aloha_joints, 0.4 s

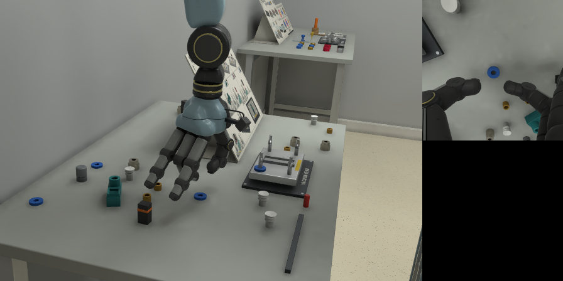R joints -35 78 3 111 17 -10 -56, 432 290 55, 1 0 -100, 26 96 1, 35, tips 0 -30 158, 30 117 163, 0 28 160, -30 125 157. Torso joints 909. Base. Camera 49 1141 488, 37 -86 -35, -91 -41 5
[-0.612, 1.356, 0.050, 1.940, 0.291, -0.168, -0.969, 0.23, 0.000, -0.030, 0.158, 0.030, 0.117, 0.163, 0.000, 0.028, 0.160, -0.030, 0.125, 0.157, 0.909, 0.000, 0.000, 0.000]

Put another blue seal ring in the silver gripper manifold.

[-0.614, 1.420, 0.047, 1.869, 0.285, -0.149, -0.965, 0.23, 0.000, -0.030, 0.158, 0.030, 0.122, 0.159, 0.000, 0.028, 0.160, -0.030, 0.125, 0.157, 0.909, 0.000, 0.000, 0.000]
